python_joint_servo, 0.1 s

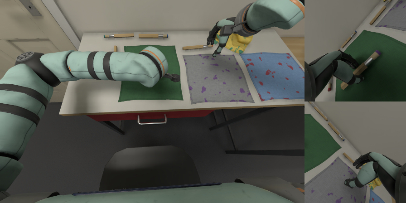R joints -24 138 42 120 -110 54 -123, 508 -238 967, 0 0 -100, 100 0 0, 45, tips 13 11 105, 18 68 105, 3 68 105. L joints 86 30 -67 116 86 -131 142, 479 -21 866, 7 0 -100, -100 -1 -7, 29, tips 13 -18 104, 18 -60 105, 3 -60 105. Torso joints 155. Base. Head -3 52. Camera 190 -6 1243, 41 -4 -91, -6 -100 1
right.servo_j([-0.415, 2.407, 0.734, 2.098, -1.928, 0.942, -2.151])
right.gripper.move(0.045)
right.move_thumb(0.013, 0.011, 0.105)
right.move_index(0.018, 0.068, 0.105)
right.move_middle(0.003, 0.068, 0.105)
left.servo_j([1.507, 0.518, -1.169, 2.031, 1.492, -2.295, 2.484])
left.gripper.move(0.029)
left.move_thumb(0.013, -0.018, 0.104)
left.move_index(0.018, -0.060, 0.105)
left.move_middle(0.003, -0.060, 0.105)
torso.move(0.155)
base.move(0.000, 0.000, 0.000)
head.move(-0.058, 0.902)

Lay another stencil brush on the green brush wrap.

right.move_thumb(0.012, 0.010, 0.104)
left.servo_j([1.528, 0.521, -1.165, 2.034, 1.523, -2.307, 2.498])
left.gripper.move(0.030)
base.move(0.000, 0.000, 0.001)
